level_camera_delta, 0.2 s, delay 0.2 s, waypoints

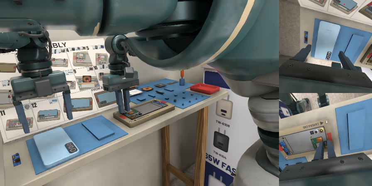R -67 236 562, 2 100 -4, -79 -1 -61, 13. L -244 197 414, 0 100 0, 80 0 61, 92. Base. Camera 271, -2 31 95, 100 6 0

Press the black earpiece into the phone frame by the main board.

R498500497503500502487 B499500500
